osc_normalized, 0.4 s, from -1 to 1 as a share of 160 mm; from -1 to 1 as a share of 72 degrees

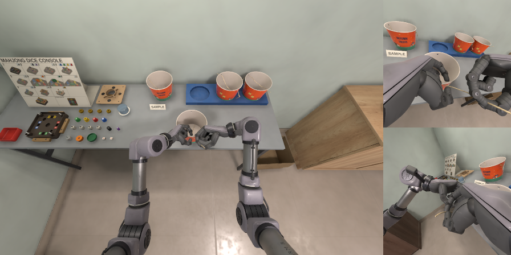R 443 -32 1012, -63 60 -49, 69 72 0, 0, tips 15 42 109, 21 49 110, 5 44 64, -12 42 57, -28 40 52. L 500 0 970, -7 -73 -68, -98 -6 17, 4, tips 16 -33 108, 22 -60 110, 5 -44 74, -11 -40 66, -27 -37 59. Base. Head 0 62. Camera 224 0 1596, 47 0 -88, 0 -100 0

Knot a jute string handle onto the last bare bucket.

[-0.012, -0.001, 0.012, 0.000, 0.000, 0.000, 1.00, 0.000, 0.000, 0.000, 0.000, 0.000, 0.000, 0.000, 0.000, 0.000, 0.000, 0.000, 0.000, 0.000, 0.000, 0.000, 0.001, -0.050, -0.038, 0.000, 0.000, 0.000, 0.91, 0.000, 0.000, 0.000, 0.000, 0.000, 0.000, 0.000, 0.000, 0.000, 0.000, 0.000, 0.000, 0.000, 0.000, 0.000, 0.000, 0.000, 0.000, 0.000, 0.000]
